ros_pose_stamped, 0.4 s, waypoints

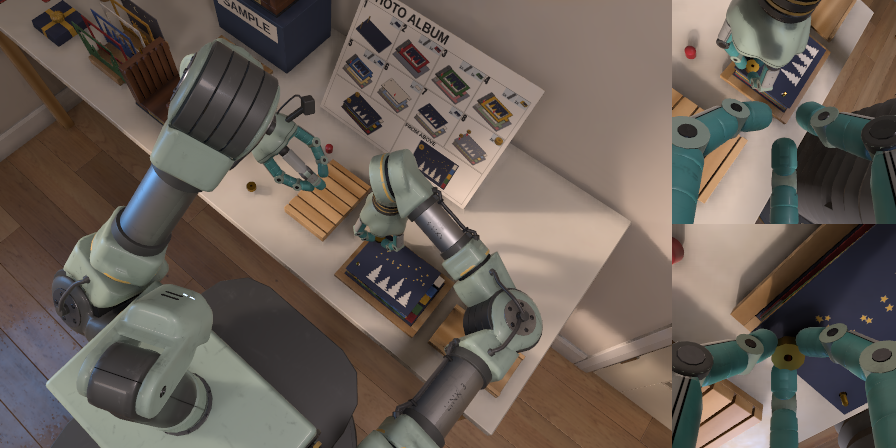R 471 24 858, 0 0 -100, -95 -31 0, 15, tips 0 -13 146, 15 9 146, -14 8 146. L 408 139 1035, 17 -73 -67, -38 -67 63, 19, tips 0 18 147, 15 -9 147, -15 -9 147. Base. Camera 84 -161 1802, 33 26 -91, 65 -76 2
right_pose: {position: {x: 0.4709, y: 0.0238, z: 0.8581}, orientation: {x: -0.810, y: 0.586, z: 0.001, w: 0.001}}
right_gripper: {position: 0.0152}
right_thumb: {thumb_x: 0.0000, thumb_y: -0.0135, thumb_z: 0.1461}
right_index: {index_x: 0.0146, index_y: 0.0093, index_z: 0.1456}
right_middle: {middle_x: -0.0139, middle_y: 0.0081, middle_z: 0.1457}
left_pose: {position: {x: 0.4081, y: 0.1395, z: 1.0352}, orientation: {x: 0.901, y: -0.148, z: 0.157, w: 0.377}}
left_gripper: {position: 0.0193}
left_thumb: {thumb_x: 0.0000, thumb_y: 0.0177, thumb_z: 0.1468}
left_index: {index_x: 0.0154, index_y: -0.0088, index_z: 0.1466}
left_middle: {middle_x: -0.0153, middle_y: -0.0087, middle_z: 0.1467}
base: {forward: 0.0000, left: 0.0000, turn_left: 0.000}

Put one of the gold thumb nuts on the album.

right_pose: {position: {x: 0.4714, y: 0.0217, z: 0.8571}, orientation: {x: -0.513, y: 0.858, z: 0.001, w: 0.001}}
right_gripper: {position: 0.0002}
right_thumb: {thumb_x: 0.0010, thumb_y: -0.0058, thumb_z: 0.1427}
right_index: {index_x: 0.0000, index_y: 0.0013, index_z: 0.1376}
right_middle: {middle_x: -0.0019, middle_y: 0.0030, middle_z: 0.1407}
left_pose: {position: {x: 0.4083, y: 0.1396, z: 1.0350}, orientation: {x: 0.901, y: -0.148, z: 0.156, w: 0.376}}
left_gripper: {position: 0.0197}
left_thumb: {thumb_x: 0.0000, thumb_y: 0.0178, thumb_z: 0.1469}
left_index: {index_x: 0.0156, index_y: -0.0090, index_z: 0.1468}
left_middle: {middle_x: -0.0156, middle_y: -0.0090, middle_z: 0.1468}
